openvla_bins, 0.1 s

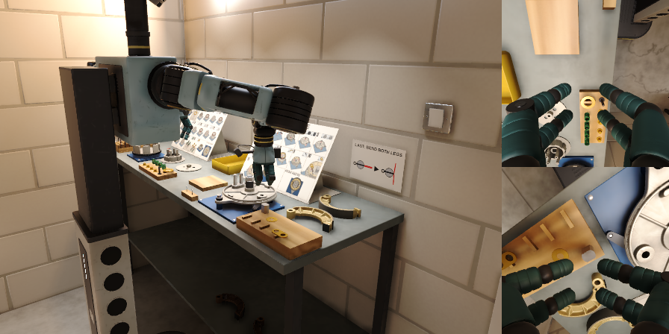R 39 60 1182, 0 95 30, -10 -30 95, 22, tips 19 -19 109, 19 19 109, -19 19 109, -19 -19 109. L -300 -127 1554, -1 96 29, -81 16 -57, 32, tips 19 24 131, 19 -24 131, -19 -24 131, -19 23 131. Base. Camera 527, 0 -96 -29

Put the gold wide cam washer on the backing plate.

134 139 124 128 141 132 52 128 128 128 128 128 128 128 128 128 128 128 128 128 128 128 128 128 128 72 128 128 128 128 128 128 128 128 128 128 128 128 128 128 128
